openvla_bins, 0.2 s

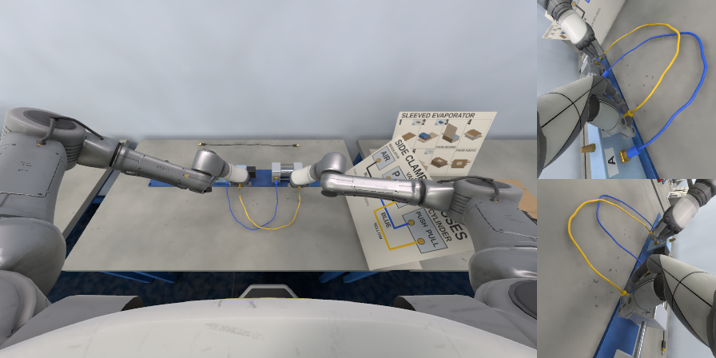R 138 31 804, 14 27 95, -99 5 13, 0, tips 18 40 123, 19 63 124, 7 49 67, -11 47 60. L -131 28 805, -14 32 94, -99 -4 -13, 0, tips 18 -41 122, 19 -64 123, 7 -48 67, -11 -47 60. Base. Head 0 53. Camera 712, 0 -60 -80

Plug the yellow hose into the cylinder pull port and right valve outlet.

129 125 130 128 123 132 0 128 128 128 128 128 128 128 128 128 128 128 128 129 126 129 126 134 125 1 128 127 127 128 128 128 128 128 129 128 129 129 128 128 128 128 128
